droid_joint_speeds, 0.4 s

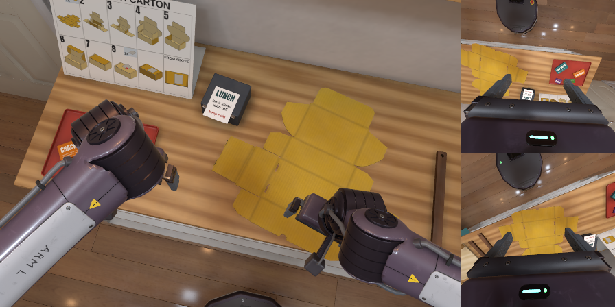R joints 143 21 -117 114 -58 40 -158, 403 -29 1237, 3 8 -100, 28 96 9, 110. L joints -7 143 28 107 -83 54 128, 406 303 1340, 0 0 -100, 0 100 0, 110. Torso joints 855. Base. Camera 258 108 2023, 31 7 -95, 21 -98 0

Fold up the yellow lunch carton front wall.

[-0.46, 0.22, 0.10, -0.21, -0.06, -0.47, 1.00, 0.00, 0.00, 0.00, 0.00, 0.00, 0.00, 0.00, 0.00, 0.00, -0.001, 0.000, 0.000, 0.000]
